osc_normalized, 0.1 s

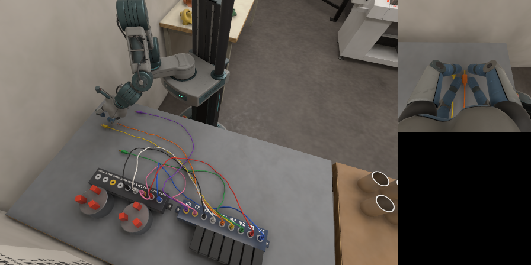R 513 -50 73, 27 -61 -74, -85 20 -48, 26, tips 0 -22 157, 22 0 158, 0 23 158, -22 0 157. Base. Camera 672 662 806, -42 -36 -83, -67 74 2

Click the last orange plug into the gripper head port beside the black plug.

[-0.004, 0.005, -0.056, 0.000, 0.000, 0.000, 0.68, 0.000, 0.000, 0.000, 0.000, 0.000, 0.000, 0.000, 0.000, 0.000, 0.000, 0.000, 0.000, 0.000, 0.000, 0.000]
